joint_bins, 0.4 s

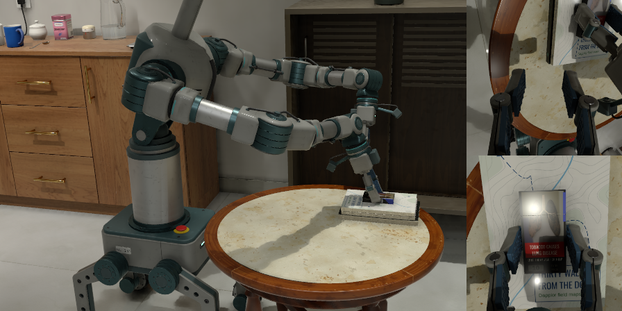R joints 99 -1 -92 66 -127 73 -108, 669 86 515, 38 1 -92, 2 -100 0, 47. L joints 89 47 -63 92 89 -82 40, 614 211 600, 1 -38 -93, 3 -92 38, 40. Torso joints 63. Base. Camera 873 -1620 1246, -33 88 -33, 94 33 -5

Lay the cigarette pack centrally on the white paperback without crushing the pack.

130 129 129 131 130 131 128 182 128 128 128 128 128 128 128 107 128 128 128 128
